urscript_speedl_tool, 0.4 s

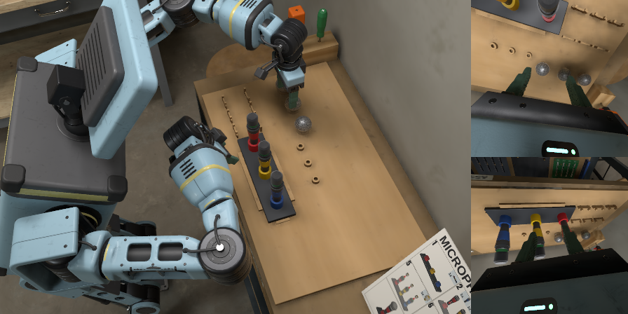R -94 1133 779, 41 85 34, -57 -5 82, 50. L 72 1106 949, -1 100 0, -33 0 94, 70. Base. Camera 1291, -5 83 56, 100 6 0

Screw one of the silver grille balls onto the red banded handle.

speedl(in_tool([0.004, 0.060, 0.068, -0.15, -0.63, -0.23]), a=5) # right
rq_move(139) # right
speedl(in_tool([-0.100, -0.033, 0.143, 0.00, 0.00, -0.18]), a=5) # left
rq_move(93) # left
set_base([0.000, 0.000, 0.000])
